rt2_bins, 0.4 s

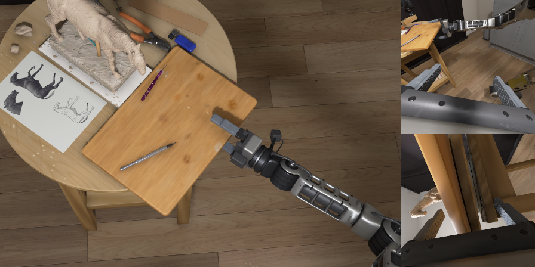R 628 -405 848, 100 9 0, 0 0 -100, 105. L 328 80 939, 10 -90 -43, -95 4 -32, 110. Camera 299 119 2293, 22 -31 -92, -76 -64 4

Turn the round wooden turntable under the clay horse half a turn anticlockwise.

0 87 122 127 128 129 128 12 128 128 128 128 128 128 0
